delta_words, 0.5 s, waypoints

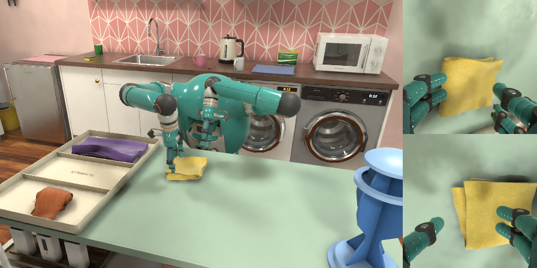R -90 529 940, 9 98 18, 14 -19 97, 64, tips 0 -41 145, 12 41 147, -12 40 147. L 15 508 1046, -15 88 -44, -11 -46 -88, 57, tips 0 37 146, 12 -36 147, -12 -36 147. Base. Camera 1408, 0 41 91, 100 -1 0

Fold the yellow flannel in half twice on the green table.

R right 30 up 5 away 5 tipnear 3 ccw 27 tipright 2 close 3t500501500i500498500m500498500 L right 3 down 7 near 2 tipaway 9 ccw 27 tipleft 5 close 1t500500500i500500500m500501500 B500500500
